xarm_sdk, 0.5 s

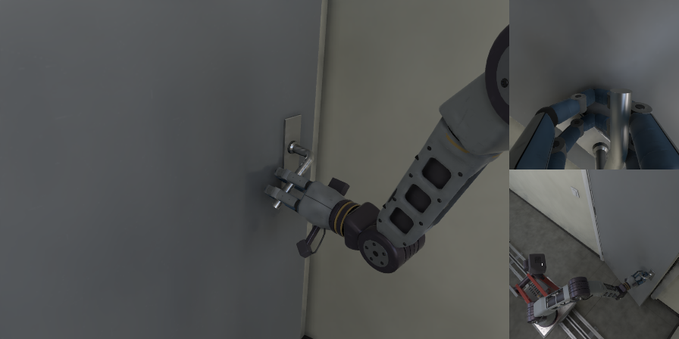R 686 702 959, 26 97 -1, -73 20 66, 0, tips 18 -4 145, 18 6 146, -18 5 146, -18 -4 146. Base. Camera -53 266 1395, 75 50 -43, 56 -83 1
arm.set_servo_cartesian([685.6, 701.6, 959.1, 90.8, 49.0, 165.4])
arm.set_gripper_position(0)
arm.move_thumb(18.4, -3.9, 145.2)
arm.move_index(18.4, 5.7, 146.0)
arm.move_middle(-18.4, 5.3, 146.1)
arm.move_ring(-18.4, -4.0, 146.2)
base.move(0.0, 0.0, 0.0)

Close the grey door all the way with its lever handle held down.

arm.set_servo_cartesian([711.1, 811.0, 953.1, 90.4, 49.5, 174.8])
arm.move_thumb(18.4, 18.6, 130.9)
arm.move_index(18.4, -30.0, 122.0)
arm.move_middle(-18.4, -29.8, 122.0)
arm.move_ring(-18.4, 31.0, 121.2)
